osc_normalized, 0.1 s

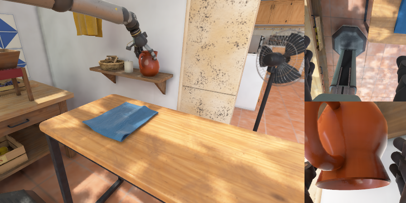R 886 -377 1017, 51 -17 -85, 31 95 -1, 112, tips 0 -66 145, 23 64 147, 0 64 147, -23 64 147. L 482 -63 1313, 0 0 -100, 0 -100 0, 126, tips 0 76 145, 23 -74 147, 0 -74 147, -23 -74 147. Camera 18 -933 1154, 79 47 -39, 52 -86 2

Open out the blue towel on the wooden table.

[0.000, 0.000, 0.000, 0.000, 0.000, 0.000, -0.78, 0.000, 0.000, 0.000, 0.000, 0.000, 0.000, 0.000, 0.000, 0.000, 0.000, 0.000, 0.000, 0.000, 0.000, 0.000, 0.000, 0.000, 0.000, -1.00, 0.000, 0.000, 0.000, 0.000, 0.000, 0.000, 0.000, 0.000, 0.000, 0.000, 0.000, 0.000]
